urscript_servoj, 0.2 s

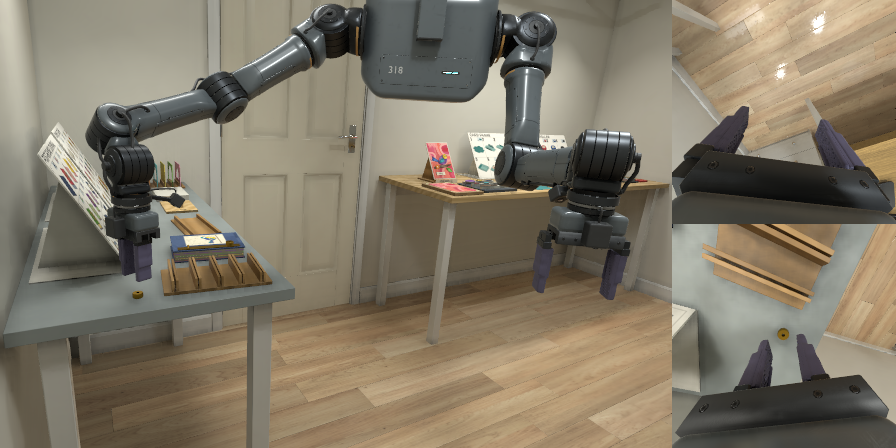R joints 39 43 -20 41 -77 -43 88, 499 -541 56, 0 0 -100, 46 89 0, 36. L joints 26 -4 8 80 -26 -107 19, 565 234 137, 0 0 -100, 0 100 0, 94. Torso joints 608. Base. Camera 1256 -83 397, -96 -9 -27, -11 99 6
servoj([0.6744, 0.7476, -0.3445, 0.7159, -1.3433, -0.7524, 1.5314]) # right
rq_move(157) # right
servoj([0.4505, -0.0724, 0.1422, 1.3966, -0.4518, -1.8636, 0.3375]) # left
rq_move(0) # left
set_torso([0.608])
set_base([0.000, 0.000, 0.0000])

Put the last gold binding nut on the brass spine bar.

servoj([0.6740, 0.7423, -0.3498, 0.7020, -1.3253, -0.7485, 1.5159]) # right
set_base([0.000, 0.000, -0.0004])
